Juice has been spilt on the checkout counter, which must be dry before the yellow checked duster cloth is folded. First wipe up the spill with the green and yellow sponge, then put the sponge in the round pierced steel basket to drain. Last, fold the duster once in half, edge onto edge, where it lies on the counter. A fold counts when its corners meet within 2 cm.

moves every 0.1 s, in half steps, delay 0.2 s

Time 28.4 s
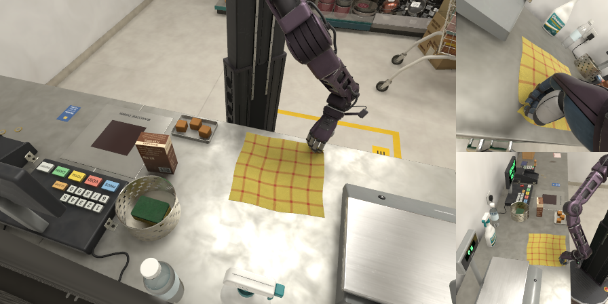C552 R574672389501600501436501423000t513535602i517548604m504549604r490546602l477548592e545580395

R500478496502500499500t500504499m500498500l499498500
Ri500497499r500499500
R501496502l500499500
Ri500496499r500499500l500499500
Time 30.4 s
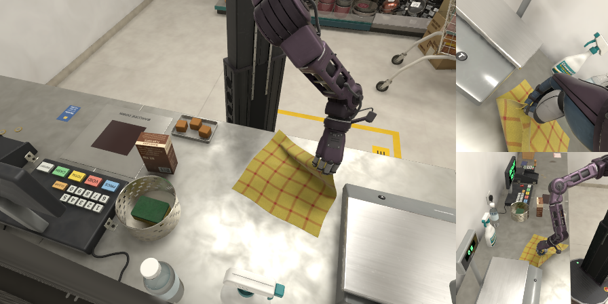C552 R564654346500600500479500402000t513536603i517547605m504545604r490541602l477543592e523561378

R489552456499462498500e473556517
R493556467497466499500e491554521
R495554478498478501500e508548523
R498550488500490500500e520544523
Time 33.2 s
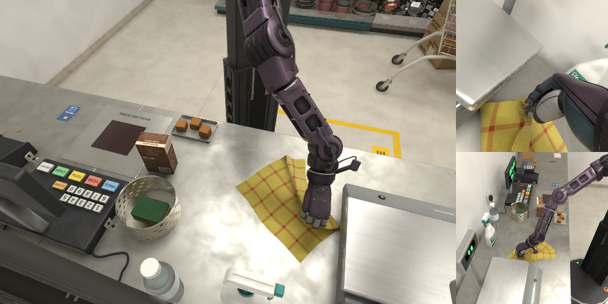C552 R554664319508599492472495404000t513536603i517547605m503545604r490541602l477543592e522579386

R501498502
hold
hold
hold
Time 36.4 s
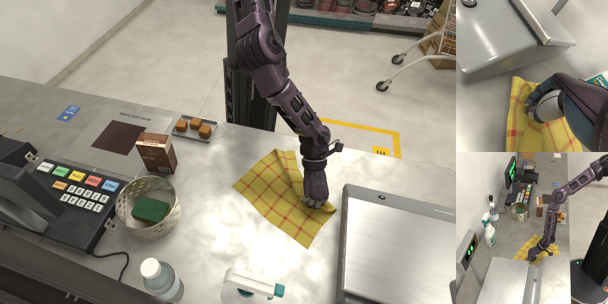C552 R559675343500600500512500401000t513536603i517547605m503545604r490541602l477543592e515581386

R501500547500476500500
R499502544502476499500
R499502535502480499500
R498502526500486500500
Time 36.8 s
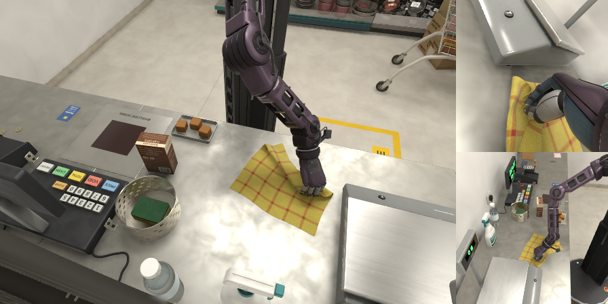C552 R559675353500600500529500404000t513536603i517547605m503545604r490541602l477543592e508581386

R500502516
R502502508501498502500
R502502504
hold
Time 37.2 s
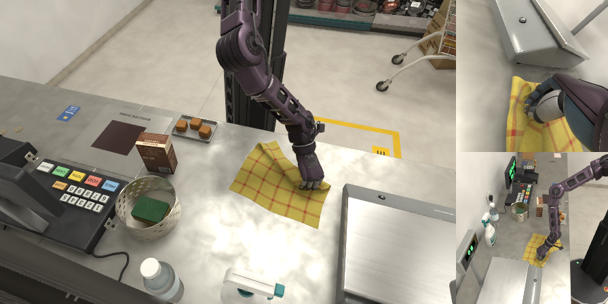C552 R558675356500600500536500407000t513536603i517547605m503545604r490541602l477543592e506581386

hold
hold
R502490508500502500500
R503480514500504500500
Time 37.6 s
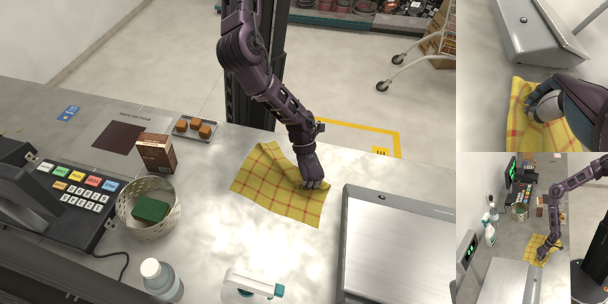C552 R558675356500600500536500407000t513536603i517547605m503545604r490541602l477543592e506581386

R506462524500508500500
R509444536500512500500
R510430543500514500500e482466485
R507424542500516500500e485466485
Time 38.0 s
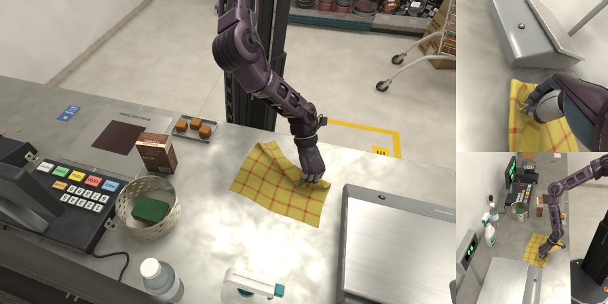C552 R559668361500600500530500405000t513536603i517547605m503545604r490541602l477543592e503577384

R503420530500518500500e483464486
R497418520501518502500e482462487
R488418500501518502500e477458487
R480422481500518500500e471454489
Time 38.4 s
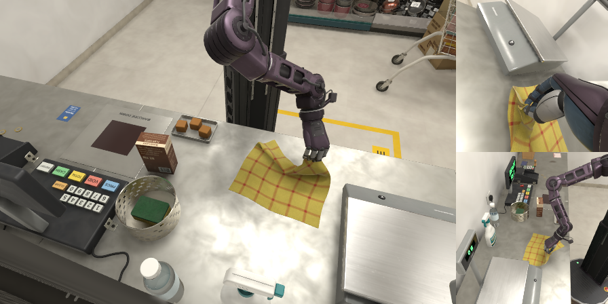C552 R560651368500600500518500402000t513536603i517547605m503545604r490541602l477543592e499569381

R475428466500518500500
R472430458500518500500
R472436458501516502500
R474444462501514502500
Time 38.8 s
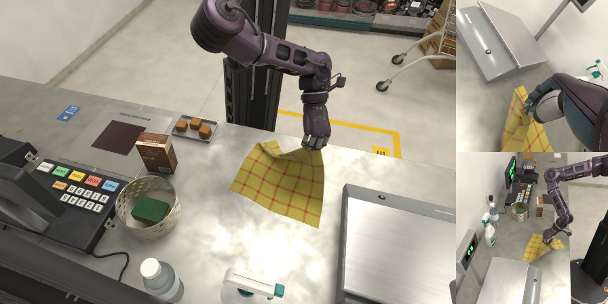C552 R554633360501600500503500400000t513536603i517547605m503545604r490541602l477543592e492560380

R482458471500510500500e483464498
R490474482e492472498
R496486493500502500500e499484498
hold
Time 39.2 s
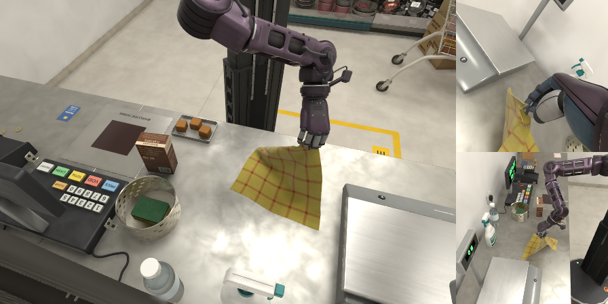C552 R550625354501600501497501400000t513536603i517547605m503545604r490541602l477543592e489553379

hold
hold
hold
hold
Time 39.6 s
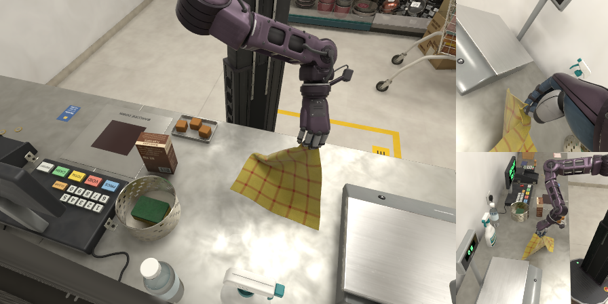C552 R550625354500600501497501400000t513536603i517547605m503545604r490541602l477543592e489552379

hold
hold
R501498502e498504501
Re496508500
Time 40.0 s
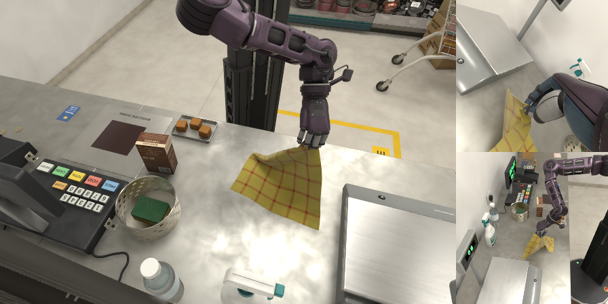C552 R550625354500600501497501400000t513536603i517547605m503545604r490541602l477543592e489552379

Re491510500
Re494516501
Re494516501
Re494514501
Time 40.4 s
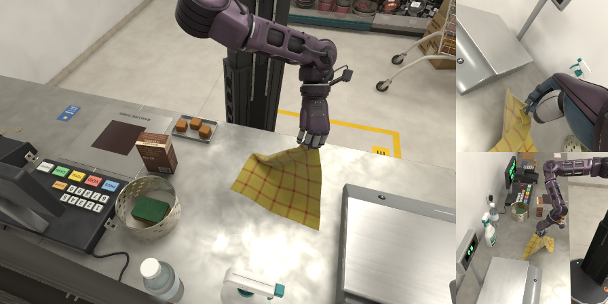C552 R550625354501600501497501400000t513536603i517547605m503545604r490541602l477543592e487554379

R501500502e496508500
Re500504500
hold
R502498504
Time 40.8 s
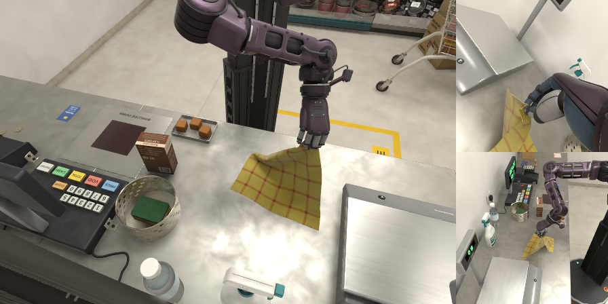C552 R550625354500600501497501400000t513536603i517547605m503545604r490541602l477543592e487556379

hold
hold
hold
R498502492498502501500
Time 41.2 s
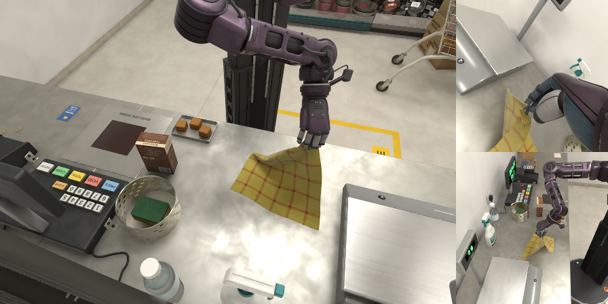C552 R550625354500600501497501400000t513536603i517547605m503545604r490541602l477543592e487556379

R497508481498504501500e504494498
R496518463499506498500e511494496
R495528450498508496500e511500496
R503540448499508494500
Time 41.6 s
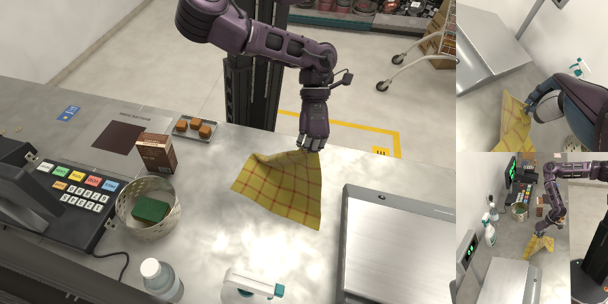C552 R549628348501600500494500400000t513536603i517547605m503545604r490541602l477543592e488556379

R514552456499508494500
R526560468497506495500
R535564476497504495500
R537562484
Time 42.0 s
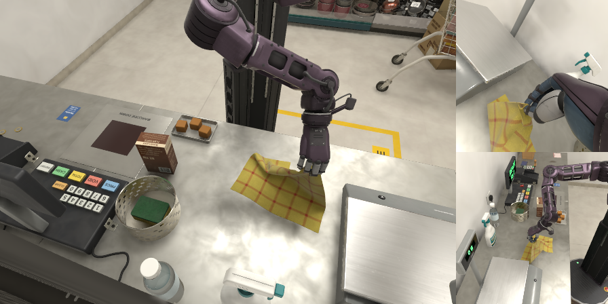C552 R551638340505600499489500401000t513536603i517547605m503545604r490541602l477543592e494561378

R534556488
R526542493
R517526498499500498500
R507510501
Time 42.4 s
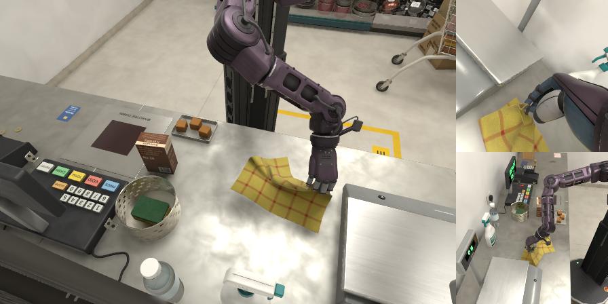C552 R559651336506600499488500401000t513536603i517547605m503545604r490541602l477543592e504570378

hold
R501498502
hold
hold
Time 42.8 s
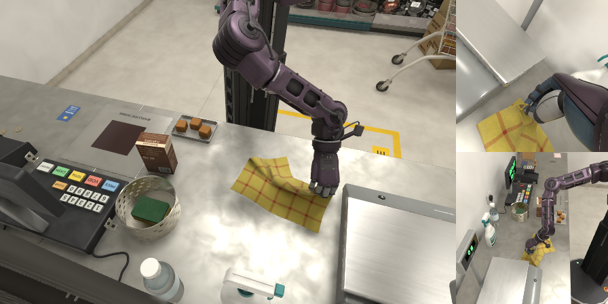C552 R559652336507600499488500401000t513536603i517547605m503545604r490541602l477543592e505571378

R500508500500502500500
R499518494
R499528489
R498534488501502502500
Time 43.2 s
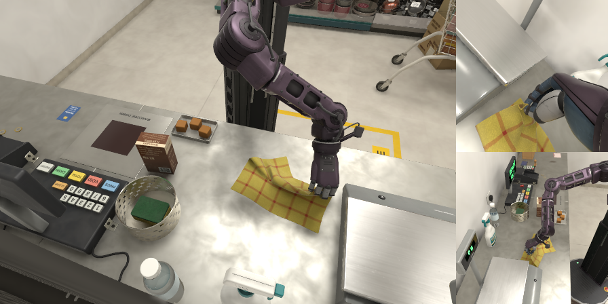C552 R559654335507600499487500401000t513536603i517547605m503545604r490541602l477543592e506573379

R497538486
R498540483498502501500
R499538485498502501500
R497538486
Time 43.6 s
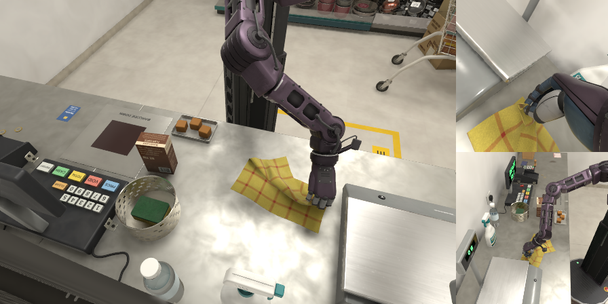C552 R558663331506600499486500401000t513536603i517547605m503545604r490541602l477543592e510578380

R496538484500502500500
R499538485
R499530489498502501500
R498522492
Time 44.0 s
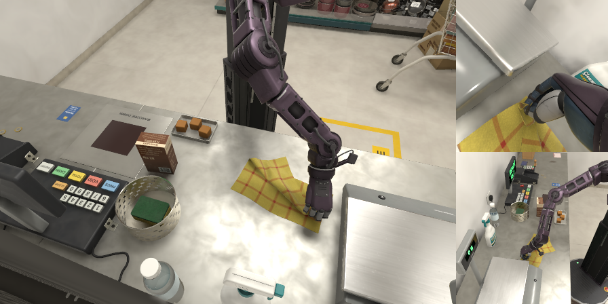C552 R558672327506600499485500401000t513536603i517547605m503545604r490541602l477543592e516585383

R500510496
hold
hold
hold
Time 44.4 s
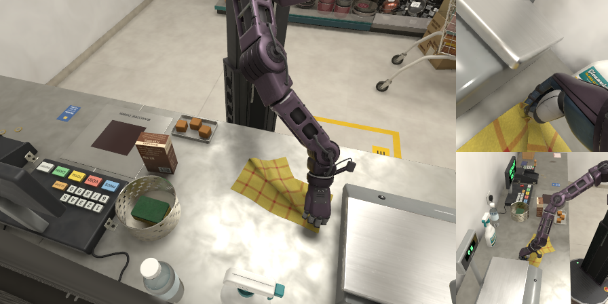C552 R558674326505600499484500401000t513536603i517547605m503545604r490541602l477543592e519587385

Rt501504499i500496499m500500501r499502500l500501500
Rt500495500i500503500m500506501r499508501l498508501
Rt500486502i500510501m500512501r500515501l500515500
Rt500484501i500512500m500513500r500516500
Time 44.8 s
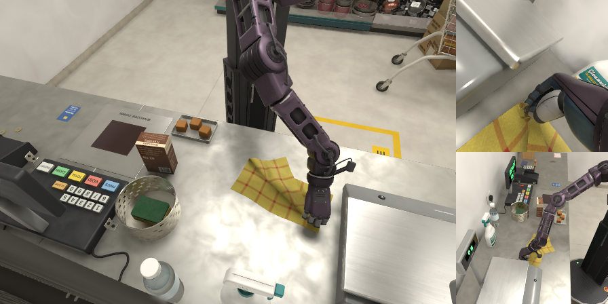C552 R557674326505600499484500401000t513535603i517547605m503547605r489544602l476546592e519587385

Rt500488501
Rm500504500l501506500
Rl500504500
hold
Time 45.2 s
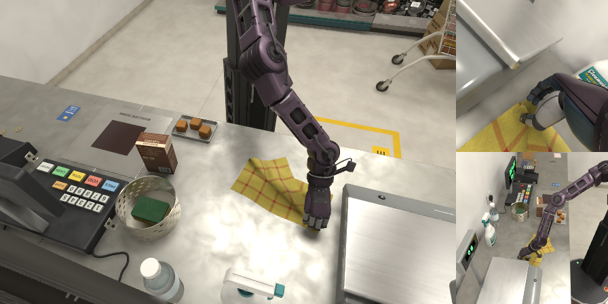C552 R557674326505600499484500401027t513520604i517559605m503559605r489559602l477560592e519587385

hold
hold
R499496503
hold
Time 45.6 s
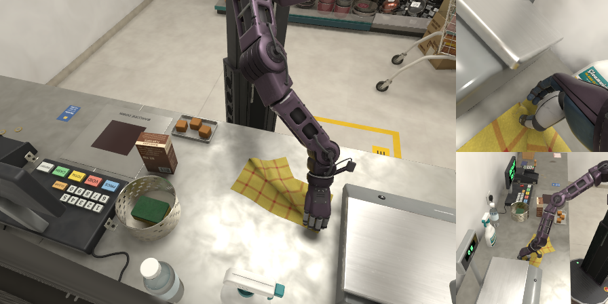C552 R557674326505600499484500401028t513519604i518559605m503559605r489560602l477562592e519587385

R501496502
hold
R502490504e501488493
R501478502
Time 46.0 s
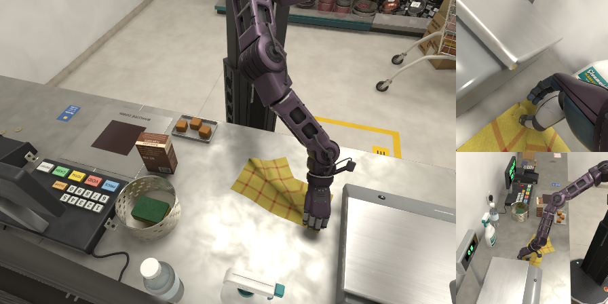C552 R557673326505600499484500401028t513519604i518559605m503559605r489560602l477562592e519587385

R498462513501504502500
R490450533501508502500
R483448560501514502500
R475460587501520502500
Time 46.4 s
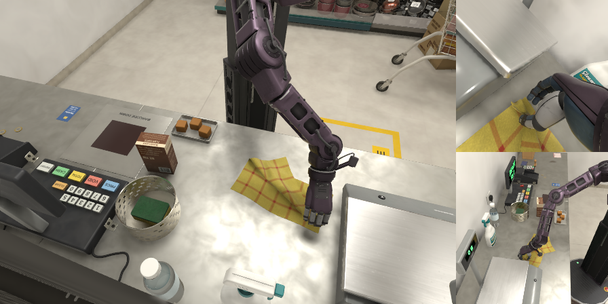C552 R556665330504600499480499402028t513519604i518559605m503560605r489560602l477562592e513581381

R469476606502524504500e451484497
R468488611502526504500e464492501
R468500611502528504500e484494500
R469512610504526503500e509490495
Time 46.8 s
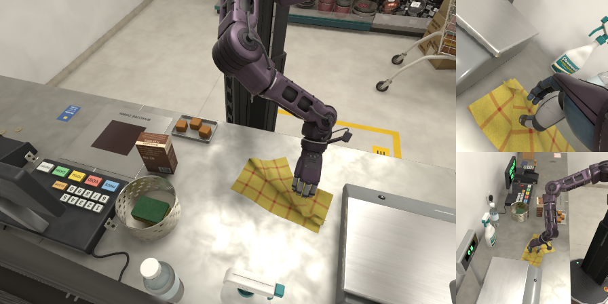C552 R550660349503600499465500406028t513519604i517559605m503560605r489560602l477562592e503577380

R472520607504524503500e537478489
R472522595502524504500e557476487
R475518575502520504500e557482492
R484512550502512504500e539492497
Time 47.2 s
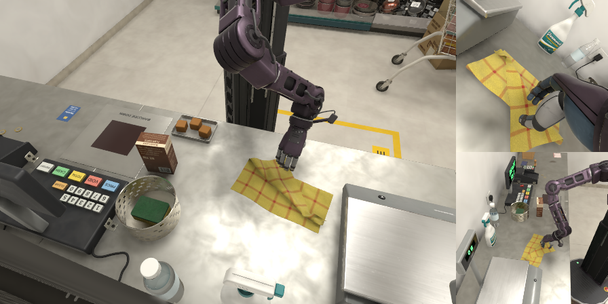C552 R543664371501600499449500414028t513519604i517559605m503560605r489560602l477562592e509573379

R490508528502508504500e522498499
Re509500500
hold
hold
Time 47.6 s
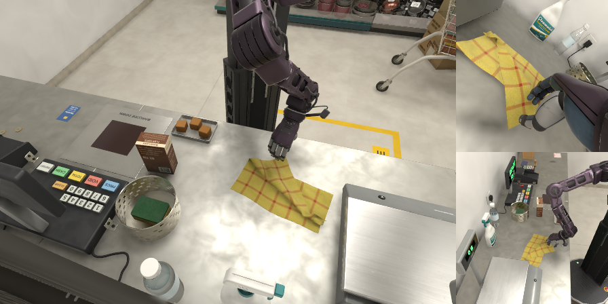C552 R540666378500600500443500418028t513519604i517559605m503560605r489560602l477562592e514572378

hold
hold
R502500504
hold
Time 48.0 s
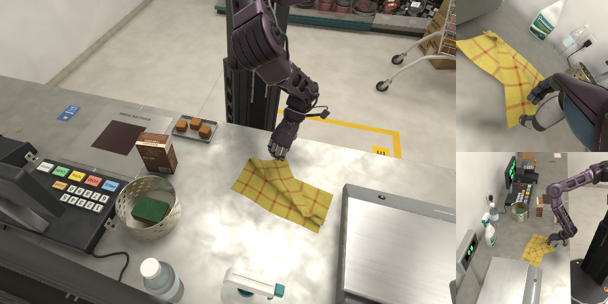C552 R541666378500600500443500418028t513519604i517559605m503560605r489560602l477562592e514572378

R504500503
hold
hold
hold
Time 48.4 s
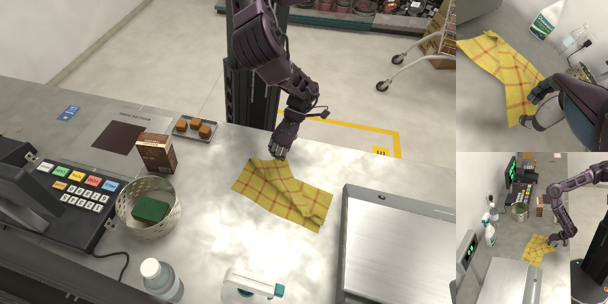C552 R541666378499600500443500418028t513519604i517559605m503560605r489560602l477562592e515573378

R498510501
R498522501
R499534503499500498500
R499540503
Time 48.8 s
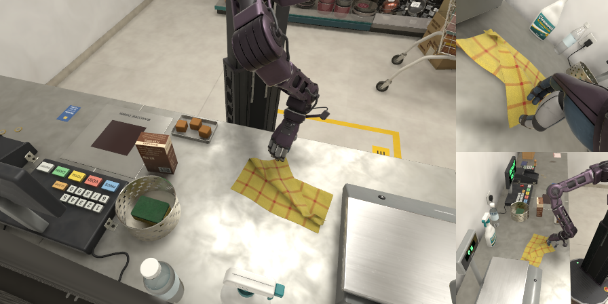C552 R541668378500600500443500418028t513519604i517559605m503560605r489560602l477562592e515574379

R499536503e493532513
R499526503e491528512
R501514502
R501504502
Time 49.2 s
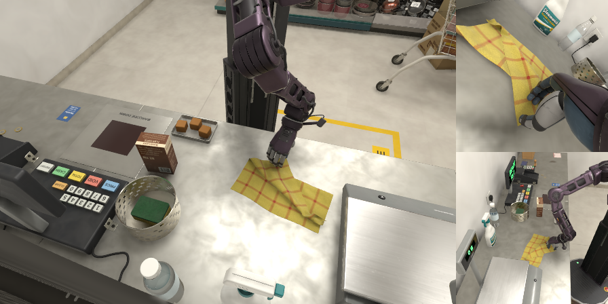C552 R541676378500600500443500418028t513519604i517559605m503559605r489560602l477562592e514581382

hold
Ri500500501
Rt500505500i500497500m500496500r500495500l500496500
Ri500496500
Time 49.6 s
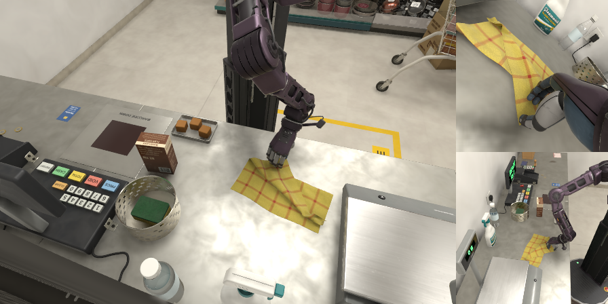C552 R541676378500600500443500418027t513519604i517559605m503559605r489560602l477562592e514581382

Ri500495500m500496500r500495500l500495500
Rt500504500i500496500m500496500r500495500l500495500
Ri500496500m500496500r500495500l500494500
R501506502t500503500i500496500m500496500r500495500l500494500
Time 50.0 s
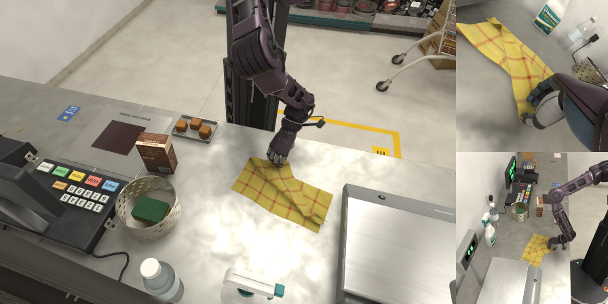C552 R541676378500600500443500418018t513524604i517554605m503554605r489554602l477556592e514581382

Rt500503500i500496500m500496500r500494500l500494500
R499504503t500504500i500496500m500496500r500494500l500494500
Ri500496500m500496500r500494500l500494500
Rt500504500i500496500m500496500r500494500l500494500
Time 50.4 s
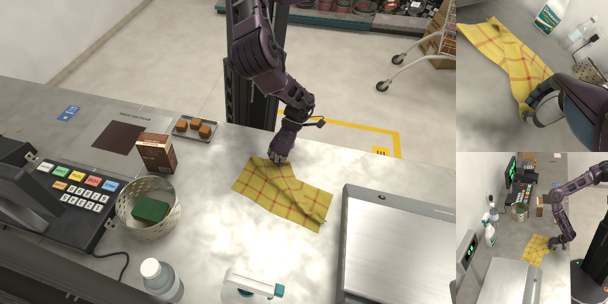C552 R541676378501600500443500418009t512528604i517549605m503549605r489546602l477549592e514581382

Rt500504500i500496500m500496500r500494500l500494500
Ri500496500m500496500l500495499
Rt500504500i500496500m500496500
R500506500t500505500i500496499m500496500
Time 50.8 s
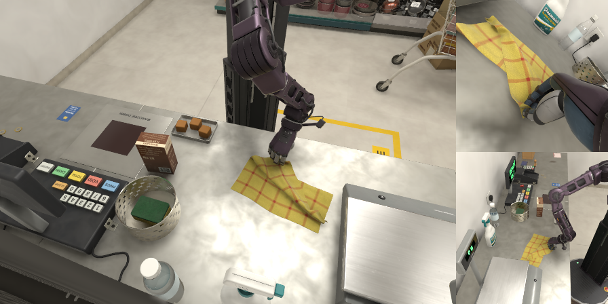C552 R541676378501600500443500418001t512531604i517545605m503544605r489540603l476541592e514581382

Ri500495499m500495500
R501506502t500501500i500495499m500495500
R501504502i500494498m500497499
Rt501509498i500496499
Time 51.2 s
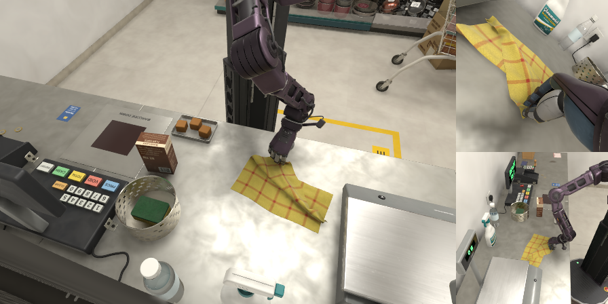C552 R540676378501600500443500418000t512531605i518543606m503541606r489539602l477540591e514581382

Rt502514496i499495498m500497498
Rt502517494i499493497
Rm501496498
hold
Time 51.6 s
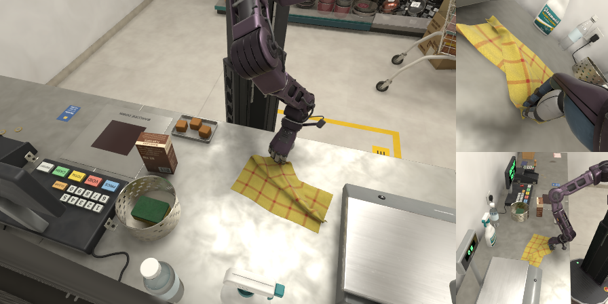C552 R541676378501600500443500418000t512531605i518543606m503541606r489539602l477540591e514581382

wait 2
R500496500
R497490499
R498476496t502516495
R498466496502500499500
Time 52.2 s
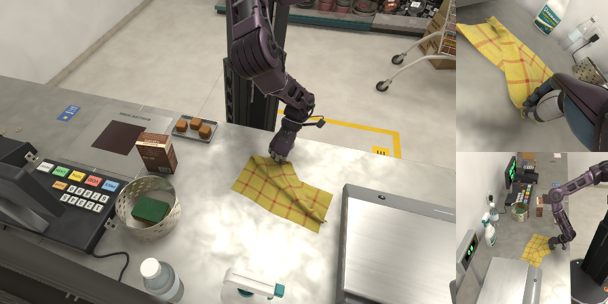C552 R540675377500600500443500418000t512531605i519542605m504542606r489539602l477540591e513581381

R496468497
R497478499
R500490500
hold
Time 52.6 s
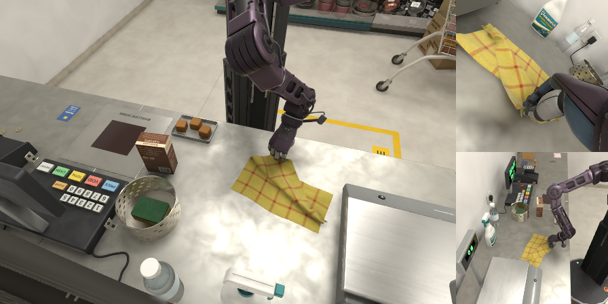C552 R539669377501600501443501418000t512532605i519543606m504542606r489539602l477540591e510576380

hold
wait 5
R494492494500504500500
R486486483498512501500
R476480470499524503500e483478493
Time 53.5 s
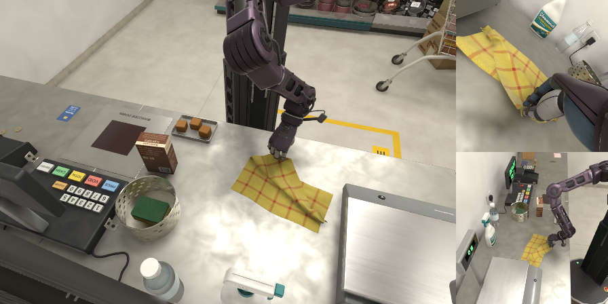C552 R539668376501600501442501418000t512532605i519543606m504542606r489539602l477540591e509575379

R468476458499532503500e478476494
R467484456498536501500e482484496
R471498459500538500500
R473508463500538500500
